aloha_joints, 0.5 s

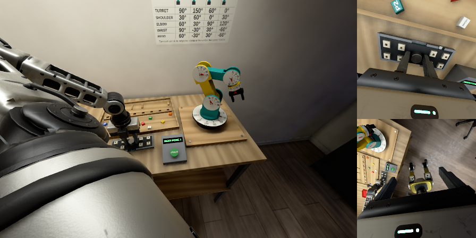R joints 156 -5 -140 46 -12 112 -146, 402 -41 536, 0 0 -100, 0 -100 0, 110. L joints 38 117 -82 132 78 -46 77, 178 440 40, 1 0 -100, 82 -57 0, 34. Torso joints 462. Base. Head 45 43. Camera 98 58 481, 52 52 -68, 71 -71 0
[0.662, 2.046, -1.431, 2.309, 1.364, -0.801, 1.348, 0.31, 2.724, -0.088, -2.446, 0.804, -0.214, 1.950, -2.546, 1.00, 0.462, 0.000, 0.000, 0.000, 0.784, 0.751]

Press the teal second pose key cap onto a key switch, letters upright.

[0.690, 2.136, -1.365, 2.281, 1.548, -0.857, 1.261, 0.21, 2.723, -0.090, -2.446, 0.801, -0.214, 1.951, -2.546, 1.00, 0.462, 0.000, 0.000, 0.000, 0.784, 0.751]
